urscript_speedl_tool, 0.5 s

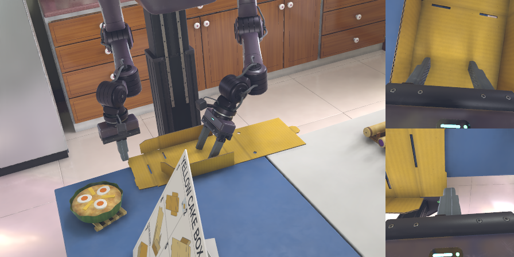R -276 748 1085, -1 100 0, -91 -1 -41, 0. L -33 755 1083, -46 87 -20, -40 0 92, 70. Base. Camera 1534, -5 53 85, 100 9 0

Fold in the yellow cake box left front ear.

speedl(in_tool([0.001, -0.017, 0.000, 0.00, 0.00, 0.00]), a=5) # right
rq_move(254) # right
speedl(in_tool([0.000, 0.000, 0.000, 0.00, 0.00, 0.00]), a=5) # left
rq_move(93) # left
set_base([0.000, 0.000, 0.000])
